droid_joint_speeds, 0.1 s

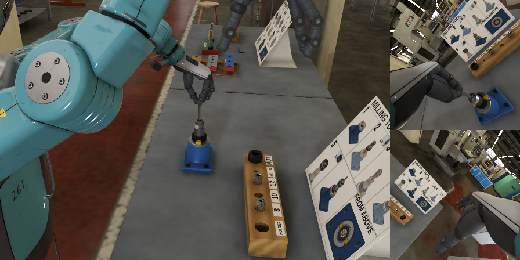R joints 126 2 -43 43 48 -113 29, 564 -104 529, 0 0 -100, 100 0 0, 96, tips 15 -12 123, 21 106 124, 4 106 125. L joints 112 83 -96 117 68 -65 36, 494 408 213, 9 8 -99, -100 0 -9, 0, tips 14 -41 124, 22 -47 124, 5 -58 126. Torso joints 306. Base. Camera 450 -661 691, 3 88 -48, 100 -2 3

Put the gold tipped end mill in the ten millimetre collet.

[0.00, 0.00, 0.00, 0.00, 0.00, 0.00, 0.00, 0.00, 0.000, 0.000, 0.000, 0.000, 0.000, 0.000, 0.000, 0.000, 0.000, -0.03, 0.00, -0.01, 0.01, -0.03, 0.03, 0.02, 1.00, 0.000, 0.000, 0.000, 0.000, 0.000, 0.000, 0.000, 0.000, 0.000, 0.000, 0.000, 0.000, 0.00]
